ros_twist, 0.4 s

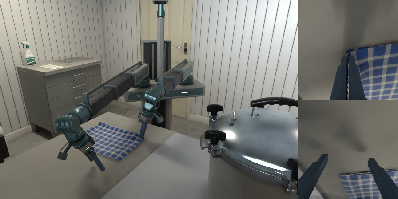R 768 -481 35, -22 33 -92, -84 -54 1, 80. L 562 -253 26, -20 -19 -96, 71 -70 0, 2. Camera 1536 -403 597, -92 18 -35, 20 98 -1

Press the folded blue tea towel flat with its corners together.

right_twist: {linear: {x: -0.077, y: 0.073, z: -0.016}, angular: {x: -0.15, y: -0.11, z: 0.21}}
right_gripper: {position: 0.035}
left_twist: {linear: {x: -0.007, y: 0.005, z: 0.001}, angular: {x: -0.02, y: -0.02, z: 0.00}}
left_gripper: {position: 0.000}
